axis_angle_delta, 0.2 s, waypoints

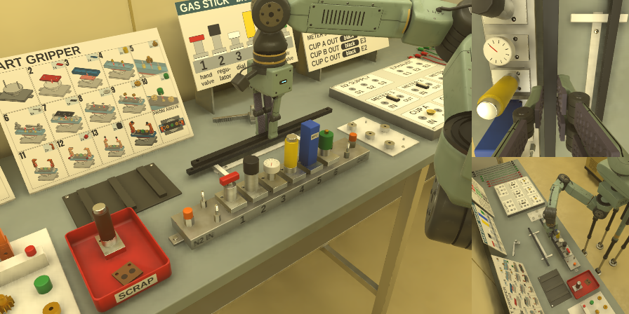R 655 -9 121, 0 -1 -100, 100 -1 0, 13. Base. Camera 96 460 526, 69 -47 -55, -58 -81 -4

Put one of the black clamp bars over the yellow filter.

position: -2.4 1.7 -1.0; rotation: 0.85 -0.31 0.43 0.6; gripper: 0.7
base: 0.0 0.0 0.0
